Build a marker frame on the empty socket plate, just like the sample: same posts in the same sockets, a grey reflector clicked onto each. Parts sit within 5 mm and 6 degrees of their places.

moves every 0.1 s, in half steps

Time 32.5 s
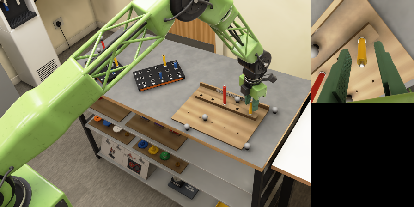C543 R559747494500600500542500409036e499594455

R500500500500500500464
hold
hold
hold
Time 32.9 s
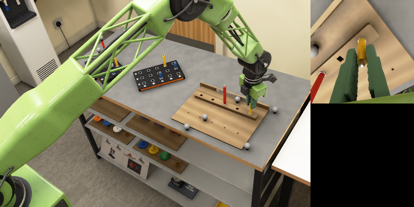C543 R559747494500600500542500409012e499594455

hold
hold
R500498500
R500482500
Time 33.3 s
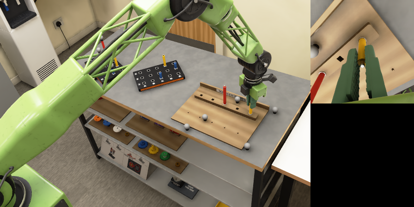C543 R559747494500600500542500409011e499594455

R496466502
R473458502500494500500
R448462506499490502500
R421472516499486502500
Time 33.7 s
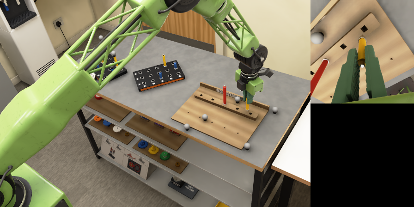C543 R554740495500600500545500411011e495585455

R404482525499482502500
R398490533500480500500
R398494539500480500500
R400496543499480502500
